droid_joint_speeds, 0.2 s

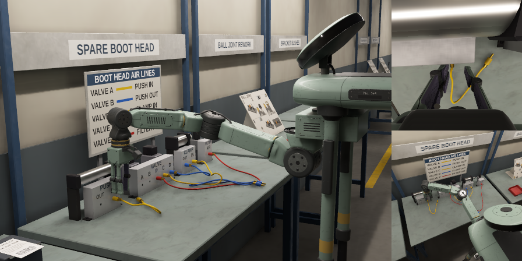R joints 2 107 -90 62 104 -98 64, 776 321 84, 2 0 -100, -6 -100 0, 34. Torso joints 607. Base. Camera -225 1637 576, 46 -87 -18, -88 -47 -2

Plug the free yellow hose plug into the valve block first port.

[0.62, 0.16, -0.01, 0.67, 0.27, 0.11, 1.04, 0.68, -0.004, 0.000, 0.000, 0.00]
